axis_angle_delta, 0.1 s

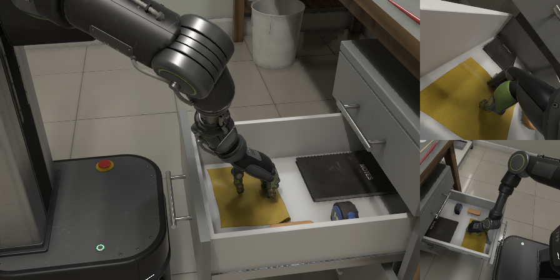R 417 -91 19, -6 0 -100, 100 4 -6, 44, tips 16 21 114, 24 79 114, 7 85 115, -11 80 112, -28 81 98. Camera 210 -893 752, 11 80 -59, 99 -14 -1

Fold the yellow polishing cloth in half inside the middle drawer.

position: 0.5 0.0 -0.2; rotation: 0.11 -0.99 0.01 3.5; gripper: 4.7; thumb: 0.0 -0.1 0.0; index: 0.0 0.1 0.0; middle: 0.0 0.2 0.0; ring: 0.0 0.0 0.0; little: 0.0 0.0 0.0
